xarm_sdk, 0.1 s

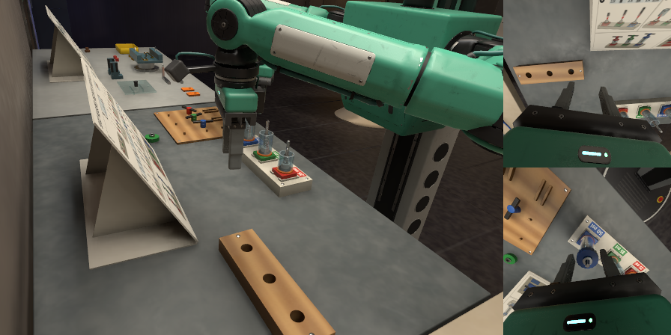R 425 -163 131, 0 0 -100, -76 65 0, 50. L 646 178 185, 0 0 -100, -26 -96 0, 49. Base. Camera 888 658 453, -45 -76 -48, -88 47 7
right.set_servo_cartesian([424.5, -163.4, 131.3, 179.9, -0.1, -130.6])
right.set_gripper_position(384)
left.set_servo_cartesian([645.9, 178.1, 185.2, -180.0, -0.1, -15.3])
left.set_gripper_position(378)
base.move(0.0, 0.0, 0.0)

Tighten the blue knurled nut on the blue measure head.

right.set_servo_cartesian([425.4, -163.5, 130.7, 179.8, 0.0, -101.1])
left.set_servo_cartesian([646.2, 178.1, 184.8, -180.0, -0.1, -15.3])
